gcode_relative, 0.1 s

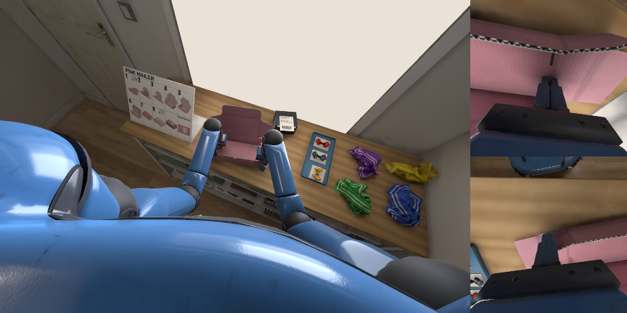R 480 -37 53, 0 0 -100, -3 100 0, 0. L 551 218 17, 19 0 -98, -3 100 0, 7. Camera 90 15 824, 46 11 -88, 24 -97 0

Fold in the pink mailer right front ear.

T1 G91 G1 X2.5 Y0.2 Z-0.4
T2 G91 G1 X0.9 Y0.2 Z-0.1 A0.0 B0.0 C0.0 S6.6
